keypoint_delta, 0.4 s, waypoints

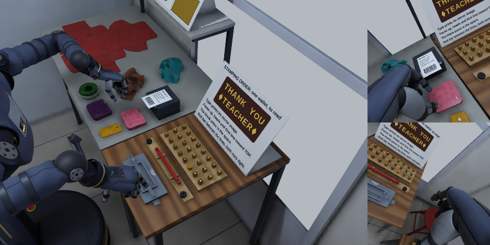R -160 797 483, 0 100 0, 92 0 38, 72, tips 15 -12 123, 15 105 124, 6 44 74, -10 41 66, -21 39 60. L -264 919 1000, 12 97 -21, -87 0 -50, 11, tips 15 -28 124, 15 -65 125, 6 -44 74, -10 -40 66, -22 -39 59. Camera 1061, 0 73 68, 100 0 0

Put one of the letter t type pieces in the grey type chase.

R510508500504500502496500497t500500500i500500500m500500501r500500501l501500500 L501499500496501498503501503t500500500i500499500m500500500r500500499l500500500
